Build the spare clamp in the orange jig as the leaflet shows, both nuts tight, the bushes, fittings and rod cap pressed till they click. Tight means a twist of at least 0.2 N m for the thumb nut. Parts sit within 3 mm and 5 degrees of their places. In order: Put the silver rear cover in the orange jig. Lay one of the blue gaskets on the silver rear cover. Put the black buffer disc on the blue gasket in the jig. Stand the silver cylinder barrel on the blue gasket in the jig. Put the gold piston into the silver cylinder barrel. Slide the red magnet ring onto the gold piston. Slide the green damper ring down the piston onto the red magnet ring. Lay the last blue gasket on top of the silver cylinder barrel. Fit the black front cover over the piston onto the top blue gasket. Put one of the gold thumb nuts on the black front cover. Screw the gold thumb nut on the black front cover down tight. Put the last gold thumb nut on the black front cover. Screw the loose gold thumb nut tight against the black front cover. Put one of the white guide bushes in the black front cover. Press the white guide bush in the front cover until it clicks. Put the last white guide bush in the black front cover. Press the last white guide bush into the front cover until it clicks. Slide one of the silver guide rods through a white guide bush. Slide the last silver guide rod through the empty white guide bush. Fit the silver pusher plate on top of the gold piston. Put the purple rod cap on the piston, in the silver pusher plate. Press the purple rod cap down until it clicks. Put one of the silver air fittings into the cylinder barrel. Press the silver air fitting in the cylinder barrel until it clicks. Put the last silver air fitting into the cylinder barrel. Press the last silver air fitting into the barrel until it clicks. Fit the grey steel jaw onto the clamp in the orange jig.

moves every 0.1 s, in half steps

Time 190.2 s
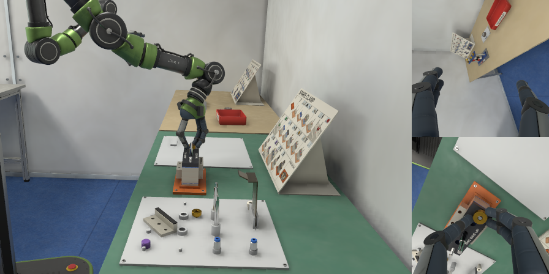C517 R491599542500600500574500567023t500478645i512518647m488518646e428512529 L419535707556550566468587462126t500575645i512426647m488426647e344535619

R498488498500426500500t500495500i500506500
R496494499500402500500t500498500
R498496498500382498500t500501500
R496498499500374498500
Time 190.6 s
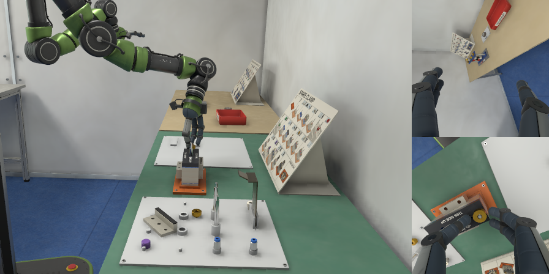C517 R491599542500600501538499593031t500475645i512523647m488523647e420518529 L419535707556550566468587462126t500575645i512426647m488426647e344535619

R496498499498370498500t500501500
R496498499498370500500
R497498496498368498500
R497498496498370498500
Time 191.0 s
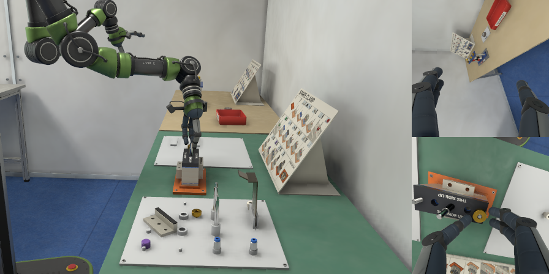C517 R491598542499600501458499591030t500476645i512523647m488523647e407526526 L419535707556550566468587462126t500575645i512426647m488426647e344535619

R497498496500370498500
R497498496500370498500
R497498496500370498500
R497500496502374498500
